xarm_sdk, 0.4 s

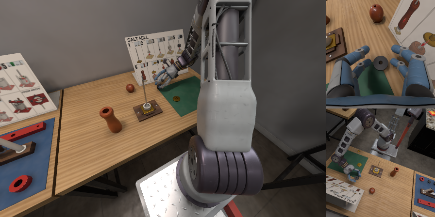R 853 -110 42, 22 75 -63, 92 -38 -13, 49, tips 18 -32 146, 18 33 147, -18 32 146, -18 -32 146. Camera 299 153 483, 57 -31 -76, -48 -88 0
arm.set_servo_cartesian([853.0, -109.7, 42.1, -168.0, -49.9, 58.3])
arm.set_gripper_position(329)
arm.move_thumb(18.4, -32.2, 146.4)
arm.move_index(18.4, 32.7, 146.7)
arm.move_middle(-18.4, 32.2, 146.4)
arm.move_ring(-18.4, -31.7, 146.3)

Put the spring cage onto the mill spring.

arm.set_servo_cartesian([851.5, -110.2, 33.0, -168.1, -49.8, 58.4])
arm.set_gripper_position(330)
arm.move_thumb(18.4, -32.4, 146.4)
arm.move_index(18.4, 32.1, 146.2)
arm.move_middle(-18.4, 32.6, 146.5)
arm.move_ring(-18.4, -32.1, 146.3)
